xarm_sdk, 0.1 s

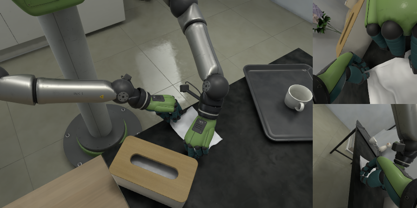R 519 180 27, 31 18 -93, 25 93 26, 2, tips 15 37 124, 24 53 125, 6 56 125, -10 41 60, -22 40 55. L 664 182 21, 26 9 -96, -31 95 0, 3, tips 15 -37 124, 23 -53 125, 6 -56 125, -10 -41 61, -21 -39 55. Camera 882 -97 708, -52 31 -80, 52 86 -1
right.set_servo_cartesian([518.8, 179.6, 26.6, 164.3, 14.1, 161.0])
right.set_gripper_position(20)
right.move_thumb(15.0, 37.4, 124.2)
right.move_index(23.5, 53.2, 125.2)
right.move_middle(6.3, 56.2, 125.0)
right.move_ring(-10.3, 41.4, 60.3)
right.move_little(-21.5, 39.8, 55.2)
left.set_servo_cartesian([664.5, 181.9, 21.0, 179.9, 15.9, -161.7])
left.set_gripper_position(25)
left.move_thumb(14.9, -36.8, 124.1)
left.move_index(23.3, -52.8, 125.0)
left.move_middle(6.1, -56.3, 125.1)
left.move_ring(-10.3, -41.1, 61.0)
left.move_little(-21.4, -39.5, 54.6)

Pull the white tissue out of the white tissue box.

right.set_servo_cartesian([519.0, 179.7, 26.6, 164.3, 14.1, 161.0])
right.set_gripper_position(177)
right.move_thumb(15.0, 28.8, 124.5)
right.move_index(23.5, 65.2, 125.2)
right.move_middle(6.3, 64.2, 125.0)
right.move_ring(-10.4, 41.2, 62.1)
right.move_little(-21.0, 39.9, 56.9)
left.set_servo_cartesian([664.5, 181.9, 20.0, 179.9, 15.9, -161.6])
left.set_gripper_position(183)
left.move_thumb(15.2, -29.2, 123.6)
left.move_index(24.3, -67.8, 124.0)
left.move_middle(6.0, -65.2, 124.8)
left.move_ring(-10.3, -40.1, 66.0)
left.move_little(-21.9, -40.1, 56.5)
